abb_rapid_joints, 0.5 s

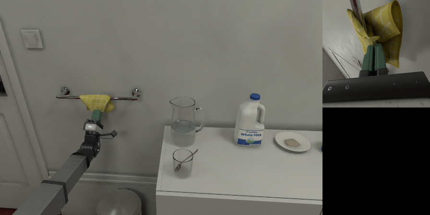R joints 4 82 167 172 0 47 -90, 949 -75 109, 77 -6 63, 63 -4 -77, 2. Camera -112 -496 759, 86 9 -50, 9 -100 -2
MoveAbsJ [4.2,81.8,167.4,171.8,0.1,47.4,-89.8], vmax, fine, tool0;
g_MoveTo 2.1;

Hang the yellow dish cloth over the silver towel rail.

MoveAbsJ [4.3,81.1,173.2,177.6,-0.1,50.9,-89.8], vmax, fine, tool0;
g_MoveTo 1.8;
